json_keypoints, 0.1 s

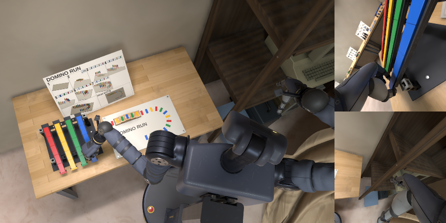R 350 -175 586, 0 0 -100, 100 0 0, 96, tips 15 -12 123, 21 106 124, 4 106 125, -13 107 122, -28 104 102. L 94 563 56, -24 -16 -96, 56 -83 0, 10, tips 15 -29 125, 15 -66 126, 6 -43 75, -10 -40 66, -22 -39 59. Base. Camera -185 245 1470, 39 -1 -92, 19 -98 9
{"right": {"points": [350.0, -175.5, 706.1, 292.0, -175.5, 586.1, 408.0, -175.5, 586.1], "thumb": [15.0, -12.1, 123.1], "index": [21.1, 105.7, 124.2], "middle": [3.9, 106.3, 125.3], "ring": [-12.5, 106.7, 121.6], "little": [-28.2, 104.4, 102.2]}, "left": {"points": [122.6, 583.0, 171.0, 102.1, 550.8, 56.2, 85.1, 576.0, 56.2], "thumb": [14.8, -29.2, 124.6], "index": [14.9, -66.1, 125.7], "middle": [6.4, -43.2, 74.5], "ring": [-9.8, -40.1, 66.5], "little": [-21.5, -38.8, 59.1]}, "base": [0.0, 0.0, 0.000]}

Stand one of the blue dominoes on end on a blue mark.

{"right": {"points": [349.9, -175.4, 706.1, 291.9, -175.4, 586.1, 407.9, -175.4, 586.1], "thumb": [14.9, -12.0, 123.1]}, "left": {"points": [122.3, 583.0, 170.9, 98.9, 555.1, 56.2, 87.7, 571.7, 56.1], "thumb": [15.9, -39.1, 121.5], "index": [16.1, -55.9, 122.6], "middle": [6.4, -43.2, 71.5], "ring": [-9.8, -40.1, 63.3], "little": [-20.5, -38.8, 56.1]}}
